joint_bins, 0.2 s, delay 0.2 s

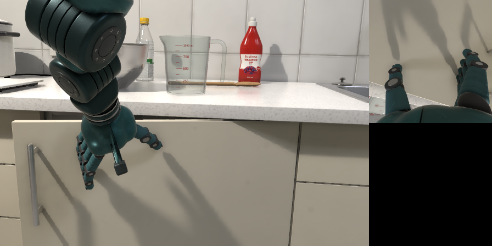R joints 13 47 103 42 12 -57, 564 -347 812, 3 -68 -73, 89 35 -30, 126, tips 0 -76 145, 35 74 147, 12 74 147, -12 74 147, -35 74 147. Camera 360 285 1021, 12 -97 -21, -99 -12 2

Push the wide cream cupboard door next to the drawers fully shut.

132 136 114 135 130 128 255 128 128 128 128 128 128 128 128 128 128 128 128 128 128 128
